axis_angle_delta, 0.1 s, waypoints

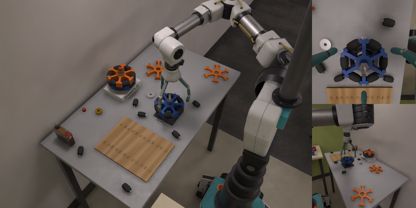R 451 -69 906, 0 0 -100, -84 54 0, 148, tips 0 -80 199, 70 40 199, -70 40 200. Base. Camera 15 735 1931, 35 -55 -76, -84 -54 0

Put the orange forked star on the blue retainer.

position: 0.1 -0.1 0.2; rotation: -0.46 0.13 -0.88 0.3; gripper: 14.9; thumb: 0.0 0.0 0.0; index: 0.0 0.0 0.0; middle: 0.0 0.0 0.0
